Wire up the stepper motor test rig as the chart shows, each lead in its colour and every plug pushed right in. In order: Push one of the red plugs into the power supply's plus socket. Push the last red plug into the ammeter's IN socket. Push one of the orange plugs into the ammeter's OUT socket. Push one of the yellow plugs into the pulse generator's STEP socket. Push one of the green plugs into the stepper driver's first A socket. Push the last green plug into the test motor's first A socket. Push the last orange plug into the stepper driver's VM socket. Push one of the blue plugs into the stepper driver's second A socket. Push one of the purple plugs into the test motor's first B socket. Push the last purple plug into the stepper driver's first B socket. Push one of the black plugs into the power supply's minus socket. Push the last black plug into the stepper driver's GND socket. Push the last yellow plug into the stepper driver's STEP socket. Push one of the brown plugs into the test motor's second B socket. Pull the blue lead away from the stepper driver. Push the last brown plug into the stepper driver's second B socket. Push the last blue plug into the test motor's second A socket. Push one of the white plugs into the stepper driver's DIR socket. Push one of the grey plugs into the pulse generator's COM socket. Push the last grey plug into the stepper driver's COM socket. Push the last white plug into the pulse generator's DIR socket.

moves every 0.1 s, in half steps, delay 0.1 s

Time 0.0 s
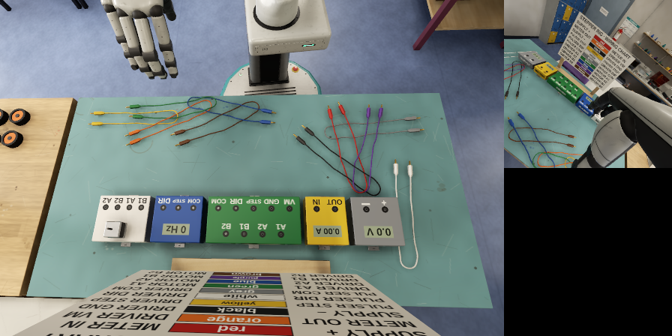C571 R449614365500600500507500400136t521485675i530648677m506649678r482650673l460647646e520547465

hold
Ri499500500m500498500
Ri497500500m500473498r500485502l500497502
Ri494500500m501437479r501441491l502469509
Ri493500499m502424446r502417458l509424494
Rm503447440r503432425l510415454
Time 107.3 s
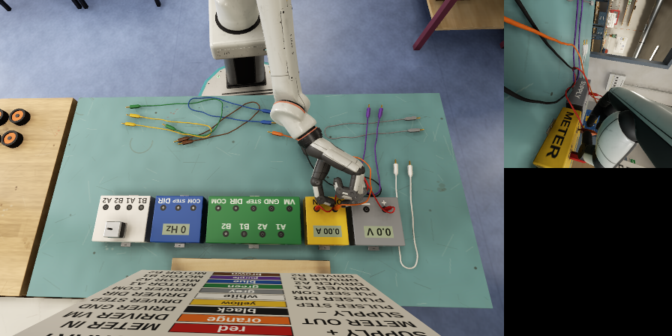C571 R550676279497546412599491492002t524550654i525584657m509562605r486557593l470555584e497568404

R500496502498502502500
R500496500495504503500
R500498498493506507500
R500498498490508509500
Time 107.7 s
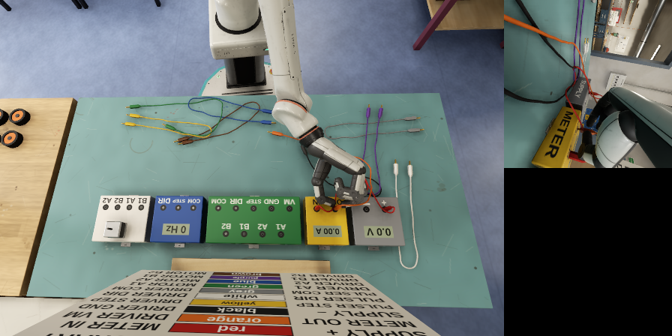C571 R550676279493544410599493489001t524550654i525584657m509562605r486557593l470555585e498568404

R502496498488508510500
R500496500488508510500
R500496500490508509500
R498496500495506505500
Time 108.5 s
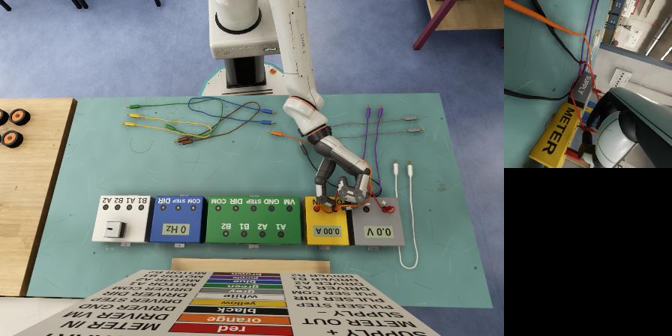C571 R550675278483534408598500482002t524550654i525584657m509562605r486557593l470555585e502569404

hold
Rt500504500i500495500
Rt500500499i499501500
Rt501506497i501494497m500500498r500500499l501500499
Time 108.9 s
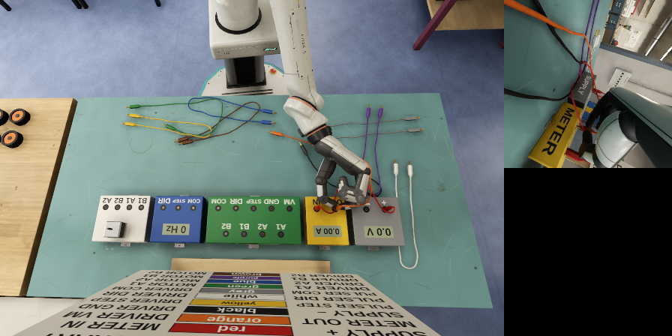C571 R550675278483534408598500482000t524552655i526581658m509562605r486557593l470555585e502569404

Rt502512494i502487493m500499495r500500496l501501496
Rt503517492i504483491
Ri503485492m500500495r500500496l501501496
Rt502516492m500500495r500501496l501501497
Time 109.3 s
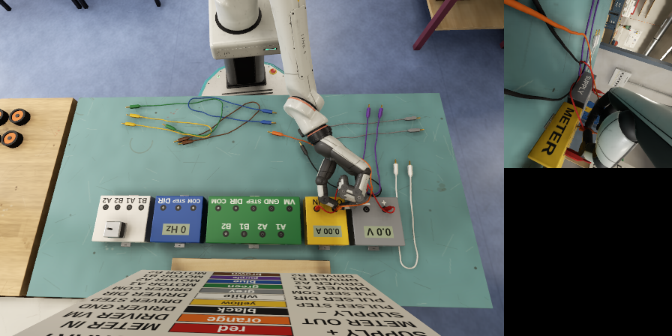C571 R550675277483534407598500482000t524554654i531579657m509561600r486557589l470556580e502569404

Rt502516492i499484490r500501496l501501497
Rt503513494i501488493m500500496r500501496l500501497
Ri500486492m500500496r500501496l500500497
Rt504515492i499485491m500500496r500501496l500500497
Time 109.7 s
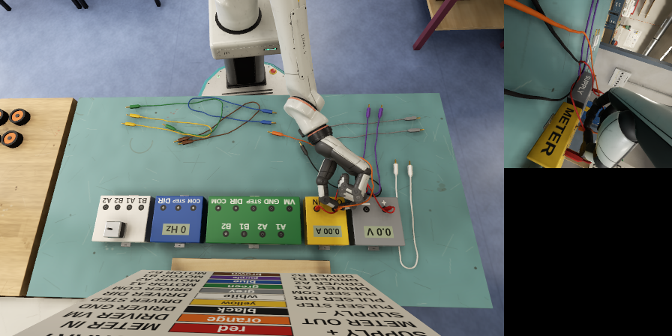C571 R550675278483534408598500482000t522554655i526578657m509561594r486558584l470558576e502569404

Rt505517491i503484491m500501496r500501496l500501497
hold
R497500504t504517491i501483490m500502498r500502498l500501498
Rm500502498l500501499
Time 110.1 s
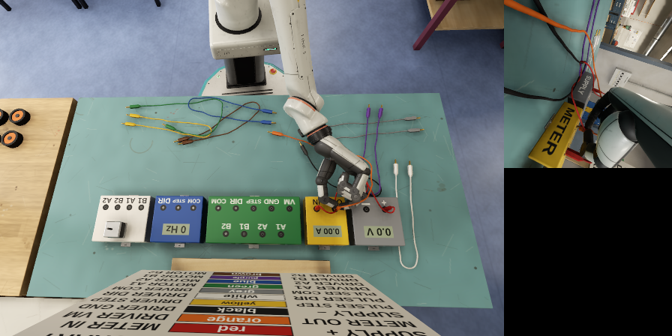C571 R550675278483534408598500482000t522554655i526578657m509563590r486559580l469559573e502569404

Rt505519490i503482489r499502499
R500500502r499501499
R497502504t505519490i503481488
R495508505
